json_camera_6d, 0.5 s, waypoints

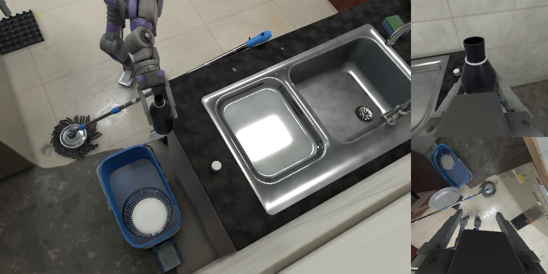R -596 -362 853, -6 40 92, -95 -29 7, 80. L -129 -57 924, 29 96 5, -94 29 -18, 64. Camera 1751, 6 -40 -92
{"right": {"position": [-0.596, -0.362, 0.853], "rotation": [-0.297, 0.869, -0.397, -0.953, -0.294, 0.069], "gripper": 0.080}, "left": {"position": [-0.129, -0.057, 0.924], "rotation": [0.189, -0.009, -0.982, -0.939, 0.291, -0.183], "gripper": 0.064}}

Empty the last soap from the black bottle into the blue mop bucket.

{"right": {"position": [-0.596, -0.362, 0.853], "rotation": [-0.297, 0.869, -0.397, -0.953, -0.294, 0.070], "gripper": 0.080}, "left": {"position": [-0.252, -0.071, 0.947], "rotation": [0.248, -0.033, -0.968, -0.872, 0.427, -0.238], "gripper": 0.055}}
